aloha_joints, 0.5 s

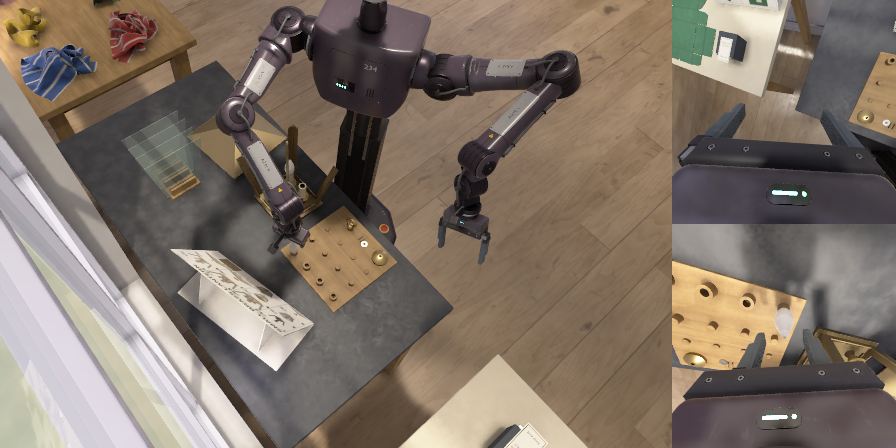R joints 77 12 -118 70 -61 8 -20, 447 -63 101, -19 3 -98, -16 -99 0, 53. L joints -2 120 -6 126 -55 -7 110, 450 425 397, 41 22 -88, -27 -90 -35, 110. Torso joints 944. Base. Camera 1204 238 1725, -47 -10 -88, -33 94 7
[-0.040, 2.087, -0.105, 2.199, -0.952, -0.129, 1.925, 1.00, 1.347, 0.206, -2.065, 1.223, -1.057, 0.145, -0.353, 0.48, 0.944, 0.000, 0.000, 0.000]

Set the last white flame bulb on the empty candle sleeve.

[-0.040, 2.087, -0.106, 2.199, -0.952, -0.128, 1.924, 1.00, 1.277, 0.162, -2.095, 1.110, -1.009, 0.150, -0.398, 0.48, 0.944, 0.000, 0.000, 0.000]
